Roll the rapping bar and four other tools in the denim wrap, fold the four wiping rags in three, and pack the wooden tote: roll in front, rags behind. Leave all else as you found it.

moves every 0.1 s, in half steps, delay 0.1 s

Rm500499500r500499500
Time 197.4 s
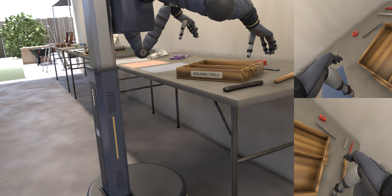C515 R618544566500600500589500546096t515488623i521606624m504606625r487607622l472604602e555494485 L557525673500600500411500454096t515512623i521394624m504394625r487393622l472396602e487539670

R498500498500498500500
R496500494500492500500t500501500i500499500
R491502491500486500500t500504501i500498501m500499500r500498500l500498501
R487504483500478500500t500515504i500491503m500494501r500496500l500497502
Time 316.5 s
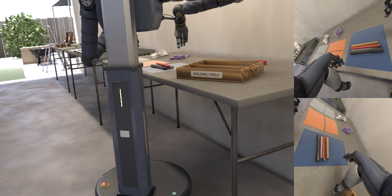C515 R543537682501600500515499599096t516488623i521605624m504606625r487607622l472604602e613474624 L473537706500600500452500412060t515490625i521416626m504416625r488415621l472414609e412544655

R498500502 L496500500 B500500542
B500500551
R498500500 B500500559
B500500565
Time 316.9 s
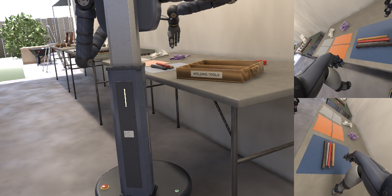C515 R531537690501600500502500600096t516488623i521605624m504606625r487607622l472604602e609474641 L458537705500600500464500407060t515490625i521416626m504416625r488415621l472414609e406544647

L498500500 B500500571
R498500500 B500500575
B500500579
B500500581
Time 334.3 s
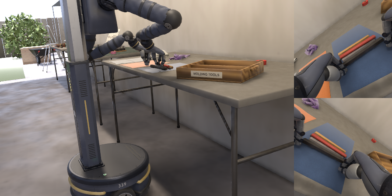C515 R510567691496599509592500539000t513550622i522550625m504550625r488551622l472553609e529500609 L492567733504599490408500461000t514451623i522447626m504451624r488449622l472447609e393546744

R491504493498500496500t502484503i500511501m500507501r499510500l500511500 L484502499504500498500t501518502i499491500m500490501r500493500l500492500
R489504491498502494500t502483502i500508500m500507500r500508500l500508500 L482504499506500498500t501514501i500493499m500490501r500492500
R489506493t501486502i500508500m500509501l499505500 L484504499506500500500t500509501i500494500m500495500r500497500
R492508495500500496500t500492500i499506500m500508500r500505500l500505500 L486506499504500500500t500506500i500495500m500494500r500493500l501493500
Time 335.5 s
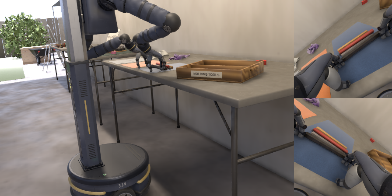C515 R507571689500600508592497539052t515513624i521580625m504580625r488580622l472583610e527503610 L487571733506600495408503461052t515487625i521420626m504420625r488419621l473418609e386544744

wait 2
R500502500 L500502500
R500506500 L500506500
R500508500 L500510500
R500508500 L500510500
R500510500 L500512500
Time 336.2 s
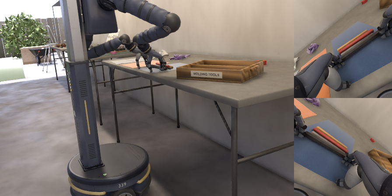C515 R507571689500600508592497539052t515513624i521580625m504580625r488581622l472583610e527504610 L487572733506600495408503461052t515487624i521420626m504420625r488419621l473418609e385544744

hold
L500510500
hold
R502508500t501499501 L500508500
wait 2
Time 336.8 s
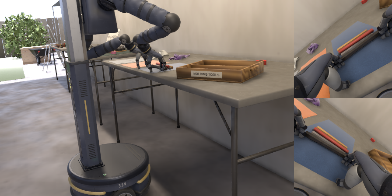C515 R507572689500600508592497539051t514514624i521580625m504580625r488581622l472583610e527504610 L487572733505600494408503461052t515487624i521420626m504420625r488419621l473418609e386544744

Rt502499500
hold
Lt501499500
hold
Rt502499500
hold
Rm500501500
Rt502500501i500499500m500499500r500499500 Lt501498500i500501499m501502500r500501500l500501500
R502506500t501504500i500498500r500494500l500494500 Lt501496500i500503499m500501500r500506500l500506500
Rt501510500i500495500m500497500 L502508502t501491500i499505500m500502500
R504508502t502518497i500491499m500495499 L504508502t501483498i499508499m500504499r500505500
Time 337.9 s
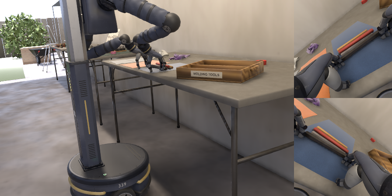C515 R507572689500600507592497539050t515514624i521579625m504579625r488577622l472579610e527504610 L487572733505600494408503461050t515486624i521422625m504420625r488422622l473421609e386544744

R506508502t502525495i500488498m500493499r500497500l501497500 Lt502475495i499512498m500507498r500503500l500502500
Ri500489498m500492499r500496500l501496500 L504508502t502477495i500512498m500509499r500504500l500504500
R504506500t500507499i500495499r500495500l500495500 L504506502t501490498i500506500r500505500l500505500
Rt499497501i500499500r500497500 L502506500t499501501i500500501m500504501r500503500l500503500
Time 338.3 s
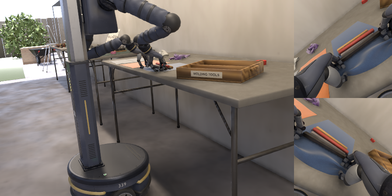C515 R508572689501600508592496539016t517538620i521566624m504573624r488572622l473574610e527504610 L488572734506600495408503461015t517461620i520436623m504426624r488428622l472426609e386544744

R500506500t499490503i500504501m500499501r500500499l500500499 L500508500500500500500t498510503i500495501r499500500l500500501
R502506500t499485504i500507502m500501502r500503500l500503500 L500508500t498516503i501492501m500499501r500497500l500497500
R502508500i500505502m500500502r500502500l500503500 L502508500t499514503i501494501m500500502r500498500l500498500
R502508500t499488503 Lt499513503
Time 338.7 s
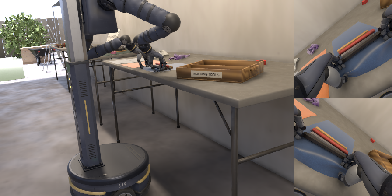C515 R508572690501600508592496539026t516530623i521571625m504571625r488572621l472574609e527504611 L489572734507600495408504461025t516469622i521430625m504428624r487428622l472426610e386544744

R504510500i500499500m500500501r500499500l500499500 L502510502i500500501r500501500l500501500
R504510500t499489502 L502510502t500507502i500501500m500500501
R502510500t499493502i500498500m500500501r500498500 Lt500504501m500501500r500502500
R502508500t499495501i500498500r500498500l500498500 L502512502t500498500i500503499r500507500l500507500
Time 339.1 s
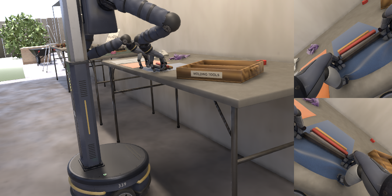C515 R509572690501600508592496539029t516526624i521571626m504570625r488571622l472574609e528503610 L489572734506600495408504461030t515475624i521429625m504430625r487428622l472426609e387545744

R502508500t499497501i500498500m500498500 L502510502t500491498i500506499m500502499
R504510500t500503499i500496499r500493500l500492500 L502510502t501481495i499510498m500505499
R504508500t500510498i500494499m500497499 L504508502t502474491i499513497m500507498
R506508500t501518495i500491497m500495498 L504506502t502479493i499511497m500507499r500502500l500502500
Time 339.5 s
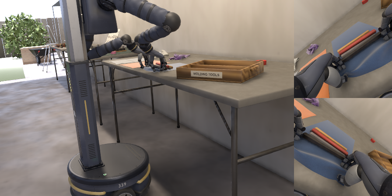C515 R509572690500600508592497539026t516526624i521567625m504568625r488567622l472569609e528503610 L490572734506600495408504461012t516462621i521438624m504433624r487435622l472433609e388545744

Rt501519494i500491497m500495498r500498500l501498500 L504506500t501490496m500506499r500503500l500503500
Rt501511497i500494499r500498500l501498500 L502508500t500498500i500504499m500504500r500504500l500504500
R500504500t500500501i500499501m500499501r500498500l500498500 Lt500503502i500502500m500502501r500504500l500504500
R500504500t499495502i500501501r500497500l500497500 Lt499506503i500501500m500500501
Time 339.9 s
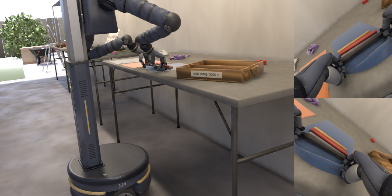C515 R510572690501600508592497539002t517544620i521559623m504563623r488563622l473565609e528503610 L491572734506600495408504461000t516455619i520440623m504438623r487439621l472436609e388545744

Rt499493503i500502501r500497500l500497500 Lt499508504i500499501m500500502r500502500l500502500
Rt499494502r500497500l500497500 Lt499507503r500502500l500502500
Rt499494502i500502501 Lt500506502i501498501
Ri500502501 Lr500502500l501502500
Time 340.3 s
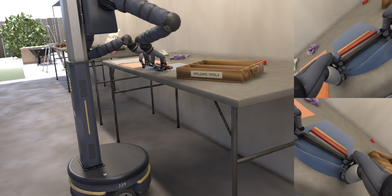C515 R510572690501600508592496539009t516538622i521561624m504563624r488559622l472561609e528503610 L491572735507600495408504461007t516461622i521440624m504439624r487442622l472440609e388545744

Rt500495502
Rt500495501m500500501 Lt499505501
Rr500499500
R496506498502500498500t500495501l500499500 L494508498500500498500
R492506495504502494500i500501500m500500501 L490508497502500494500i500499501
R487506493503502490500t500496501i500502500m500501501r500501500l500501500 L488508495503500492500t500505502i500498501m500499501r500499500l500499500
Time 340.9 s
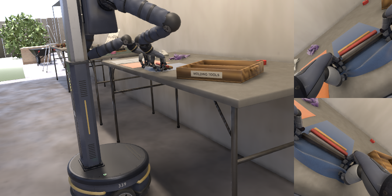C515 R510572690502600509592494539012t516535623i521562625m504563624r488558622l472560609e527503610 L491572734508600496408506461010t515464623i521439625m504438624r487443622l473441609e388545744

R485508493503500490500t499494501i500503500m500502500r500505500l500505500 L485510493505498492500t500507502i500497501m500497501r500494500l499494500
R486508495504500494500t499492502i500504500m500503500r500508500l500507500 L488510495504498494500t500509502i500496500m500496500r500491500l500493500
R488508495m500501500r500507500l500507500 L488510495t499508502i500499500m500499500r500494500
R490508495t499488502i500502500m500502500r500505500l500505500 L490510495t499513502i500497500m500498500r500495500l500494500
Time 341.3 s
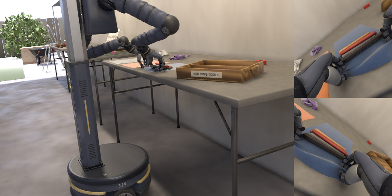C515 R508572689508599512592488538015t516536622i521565625m504566625r488564622l472565609e526506610 L489572734514599498409513461013t516463622i521435626m504434625r487436621l472435609e382543743

R490508495498500500500t499487502m500501500 L490510495t499515502r500497500
R490508495t499485503 L490508495t499517503
R489508493t499485503i500501500r500501500l500501500 L488508495t499517503
R489508493t499485503 L488508495t499517503
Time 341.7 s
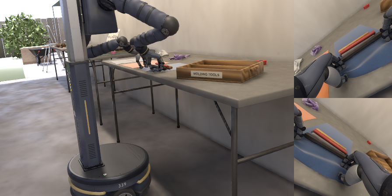C515 R506572689509599511592488538020t515532623i521567625m504567625r488567622l472569609e525507610 L487572733514599498409513460020t516468623i521433626m504433626r487433622l472430609e380543742

R489508493t499485503 L490512495t499516502
R489508493t499485502 L490512497t498515502
R489508493t499485502m500501500l500501500 L488510497i500499500m500499500r500499500l500499500
R489508493 L488510495t498514502
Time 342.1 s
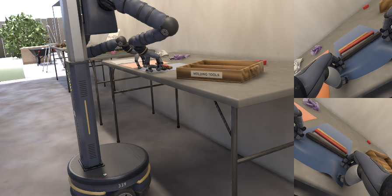C515 R504571688508599512592488538026t515526624i521567625m504567625r488568622l472569609e525508610 L485571732514599498409512460026t515474624i521433626m504433626r487432622l472430609e379542742

R487508493 L488510495
R490508495 L490508497t499511501
hold
Lt499508501
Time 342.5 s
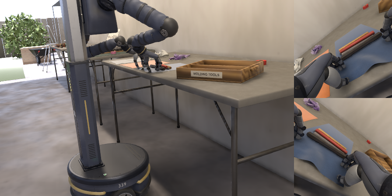C515 R502571687508599511592488538029t515524625i521567625m504568625r488568622l472570609e524509610 L484571732514599498409512460031t515478625i521432626m504432626r487432622l472430609e377541741

Rt499491501 Lt499506501
Lt499505500
Rt499492501 Lt500504500
Rt499495501m500499500 Lt500503500
R498506496t500503499i500499500r500495500l501495500 L498506500t500503500
R496504496t500502500i500500501r500498500l501497500 L498504498500502502500t500502500i500501500m500501500r500501500l500501500
R496500494498500502500t500504499i500499500r500496500l500495500 L498502498t500497499i500503499r500507500l500507500
R494496494498498502500t499500500m500499500r500501500l500500499 L496500498500502502500t500499500i500502500r500504500l500504500
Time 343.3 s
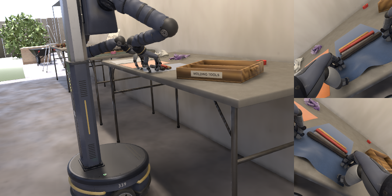C515 R502571687508599511592488538026t515526624i521567625m504567625r488565622l473567609e524509610 L483571731513599498409511461030t515478625i521432626m504432626r487432622l472430609e377541742

R494496496498498502500t500502500i500497500r500496500l500497500 L496498496498502504500t500497500i500502500m500501500r500503500l501503500
R492498497498500504500t500499500i500499500r500499500l500501500 L496498496496500506500t501490498i499505499m500503499r500503500l501503500
R492500495498500506500t500503500i500499500m500499500r500497500l500497500 L496500496496500506500t500496500i500501500m500501500r500498500l500498500
R492502495496500506500t500501500r500503500l500503500 L496502498498500506500t500494499i500504499m500502499r500504500l500504500
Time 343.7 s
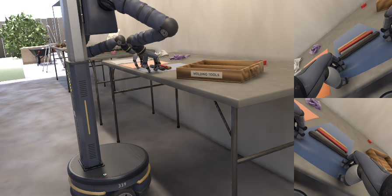C515 R500570686505599510592491539023t515528624i521565625m504566625r488563622l472565609e524509609 L482571731510599497408508462024t515473624i521436625m504434625r487437622l473435610e378542742

R496504496 L498502498t500502501i500497500m500499500r500501500l500501500
R498508500t500499500 L500504500i500498500r500497500l500497500
L500504500t500502501i500497501m500499501
hold
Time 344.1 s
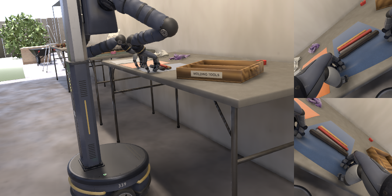C515 R499571685503600508592494539021t515529624i521565625m504566625r488565622l472568609e524509609 L482571730508600496408505462021t515471624i521436625m504434625r487438622l472436610e379542741

R500502500 Lr500499500
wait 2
R500504500t500499501 L500504500
L500506500
R500506500t500498501 L500510500
hold
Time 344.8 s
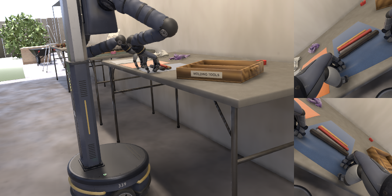C515 R499571685503600508592494539021t515529624i521565625m504566625r488566622l472568609e524509609 L482572730508600496408506462022t515471624i521435626m504434626r487434622l472432610e378542741

hold
L500508502t500501500
Rt501497500
Rt501496500
L500506500
hold
R500506500
Rt500496501
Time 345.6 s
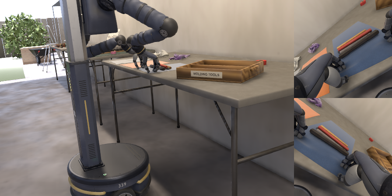C515 R499572685503600508592494539021t515529624i521565625m504566625r488566622l472568609e524509609 L482572730508600496408505462022t515471624i521435626m504434626r487434622l472432610e378542741

Rt501502500i500498500m500499500r500495500l500494500 Li500501500m500502500r500502500l500502500
Rt501510498i500494499m500497499 L502508500t500497499i500503499m500502499r500507500l500507500
R502506502t502518495i500490497m500495498r500495500 L502508502t501491498i500506499m500503499
Rt503525490i500486495m500492497r500497500l500498500 L504508502t502482495i500510497m500505498
R504504502t502519492m500493498r500497500l500498500 L506506504500500500500t503475491i499513496m500507498
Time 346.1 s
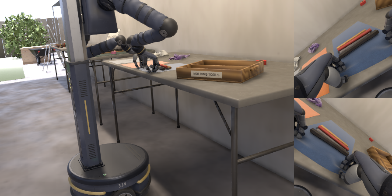C515 R499572685503600508592494539003t516541621i521557623m504562624r488560622l472562609e524509609 L482572730508600496408505462014t516467623i521439625m504437625r487440622l472438610e379542741

R504504502i499491497l500498500 Lt502478491i499512496m500507498r500502500l500502500
R504504502m500496500r500498500l500498500 L500504500m500505499r500502500
Rt502513495i499490497m500496500r500498500l500498500 L502506500t501488495i500511496r500502500l500503500
R504506500i500489496r500498500l500497500 Lt501492497i500511496m500503499r500503500l500503500
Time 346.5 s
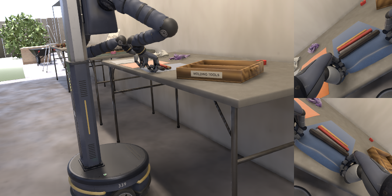C515 R500572686503600508592494539000t516545619i520557624m504557623r488557622l472560609e524509609 L483572731508600496408506462000t517451618i521443624m504443623r487442622l472440610e379542742

Rt502514494i500488496m500496499r500498500 L504508502m500503500r500503500
R504506500i499487496m500496499r500498500l501497500 Lm500503500l501503500
R504508502t502515493m500496499 L502508502m500503500r500502500
R506508502t502516493i499486495m500496499r500498500 L504508502t501491496i499511496m500503499
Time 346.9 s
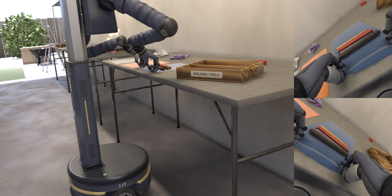C515 R500572686503600509592494539000t516545620i521557624m504555623r488555622l472556609e524509609 L483572731508600496408506462000t517451619i521444624m504445623r487445622l472444610e380542742

R506506500t503518492i499486495m501495499l500499500 Lt502487494i499513495m500504499
R506506500t503519491i499485494l500499500 L504508502t502486494r500501500l500501500
Rr500499500l500498500 L504506502t502485493i498513495m500504499
R506508500t503520491i500484494m500495498r500498500 L504508502i498514495m501505499r500501500
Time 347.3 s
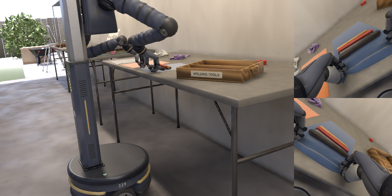C515 R501572686503600509592494539000t515545621i520557625m505554624r488553622l473555609e524509609 L484572731508600496408506462000t516451619i522445624m504446623r487447622l473445610e380543742

L504508502t502485492i498515494m501505498r500502500l500501500
R504506500t503520490 Li499516494l500502500
Rt503521490i499483493m500494498r500499500l500499500 L502508502t502484492m500505498
Lr500501500
L500506502
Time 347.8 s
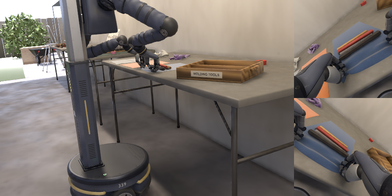C515 R501572686503600509592494539000t517545622i522556625m504553624r488551622l473553609e524508609 L484572731508600496408506462000t516451620i521445625m504447624r487449622l473447610e381543742

Rt502521489i498482493m500494497r500499500l500499500 Lt503483492i499516493m500505498r500501500
Ll500501500
Rt502522489
Rr500499500l500499500 Lt502483491m501506497r500501500
Rm501494497 Ll500501500
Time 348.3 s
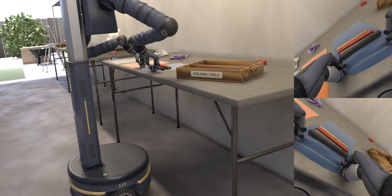C515 R501572686503600509592494539000t516545622i521556626m504553624r488550622l472552609e524508609 L484572731508600496408506462000t516450620i524447625m504448624r487450622l473448610e381543742

hold
R504506500m501493497 L502506502
R504502500 L502502502
R506496500i498481492 L502496502
R506488500 L504490502
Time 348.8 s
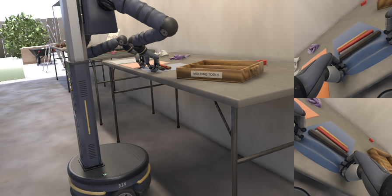C515 R501572686503600508592494539000t516545622i521556626m504553624r488549622l472551609e524508609 L484572731508600496408506462000t516450620i525447625m504448624r487451622l472449610e381543742

R508482501500500502500t503523488 L506486502
R508480501 L506482502500500502500m500506498
R510480501l500499500 L506484504
R510482503 L508484503i495514494
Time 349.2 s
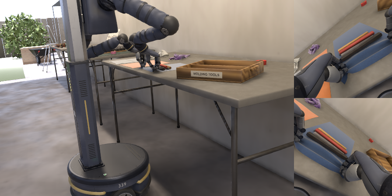C515 R503569687502600508592495539000t514545622i516557626m504553624r488549622l472551609e525506608 L485569732507600496408505462000t516449620i525447625m504448624r487451622l472449610e383544742

R510484505500500502500 L510484503t503485492i495514494r500501500
R510484503 L510486503498498502500i496515494m501505498l500501500
R496504498500500498500 L496506498500500500500i498517493
Lt504484491i499518492r500498500l500498499
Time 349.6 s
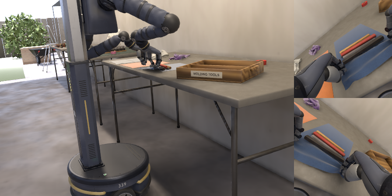C515 R505565687501600508592496539000t514545622i517557626m504553624r488549622l472550609e526504607 L487566732506600495408504461000t514448619i520445626m504449624r487451622l472449610e387545741

Li500519492
hold
hold
hold
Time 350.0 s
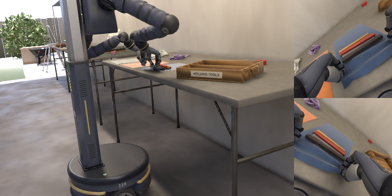C515 R504566687502600508592495539000t514545622i517557626m504553624r488549622l472550609e525505607 L486567732507600496408504462000t514449620i518444626m504450624r487450622l472448609e385544741

Lt504485492i501518492r500499500l500499501
L498502500t503495498i502512495m500500499r500496500l500497501
L496506500t501516504i501495499m500493501r500486501l500490500
L496510500500498500500i501498499m500492501r500493500l501495500
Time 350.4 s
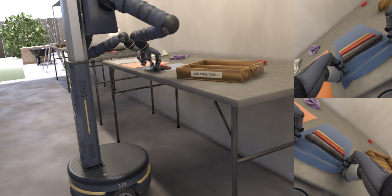C515 R504566687502600508592495539000t514545622i517557626m504553624r488549622l472550609e525505608 L486568732507600496408504462000t514449620i519444626m504450624r487448622l472446609e385544741

L496510498t500523505i500489500m500485502r501492499l500491500
L498510498t500519502i501488500m500488500r500490499l500489500
L498510498m500489500r500491500
L498510500r500493501l500492500
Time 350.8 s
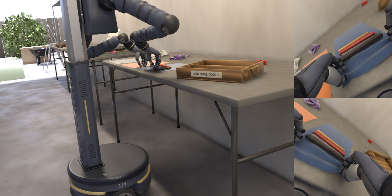C515 R504566687502600508592495539000t514545622i517557626m504553624r488549622l472550609e525505608 L485570732507600496408505461020t515470624i521435625m504436625r488436621l472435610e383544741

hold
L500502500l500498500
hold
hold
L500502500
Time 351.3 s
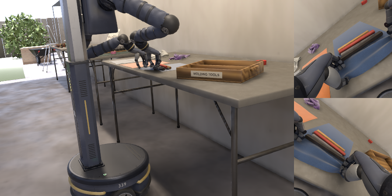C515 R504566687502600508592495539000t514545622i517557626m504553624r488549622l472550609e525505608 L485571732507600496408504461031t515476624i521430625m504430625r488429622l472427609e383543741

L500506500
L500508500
L500508500
L500510500
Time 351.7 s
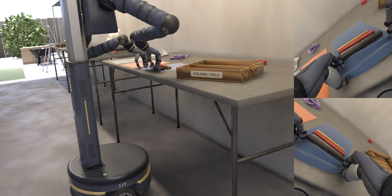C515 R504566687502600508592495539000t514545622i517557626m504553624r488549622l472550609e525505608 L485572732507600496408505461031t515476624i521430625m504430625r488429622l472427609e383543741

L500508500t500501501
hold
Lt500498500i500501500r500505500l500505500
Lt501493499i500503500m500502500l500506500
L500508500500500500500t501492499i500504500
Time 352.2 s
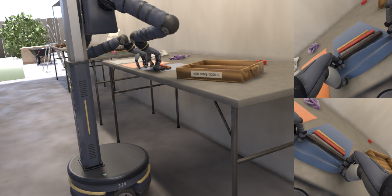C515 R504566687502600508592495539000t514545622i517557626m504553624r488549622l472550609e525505608 L485572732507600496408504461031t515476624i521431625m504430625r488432622l472430609e383543741

Lt501495500r500502500
Lt500499500m500502500r500503500l500502500
Ll500503500
Lt500502500l500502500
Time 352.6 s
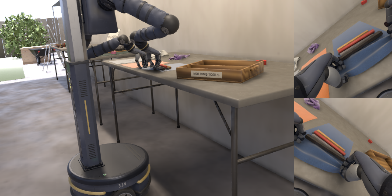C515 R504566687502600508592495539000t514545622i517557626m504553624r488549622l472550609e525505608 L485572732507600495408504461022t516470623i521434625m504432625r488436622l472434609e383544741

L500506502t500503501i500499500m500500501r500498500l500498500
L502508502t499504501r500495500l500495500
hold
L502508502t499500501i500501500m500501500r500503500l500503500
Lt500493499i500504499m500502499
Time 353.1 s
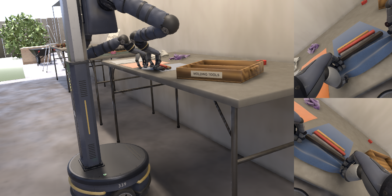C515 R504566687502600508592495539000t514545622i517557626m504553624r488549622l472550609e525505608 L486572732507600495408505461023t516472623i521433625m504433625r488433622l472431609e383544741

L502508502t501486497i499508499m500504499r500505500
L502508504t501485496i499508498m500504499r500503499l501503500
L504506504i500506498m500504499r500503500
Lt500494498i500504499m500503500r500503500l500503500
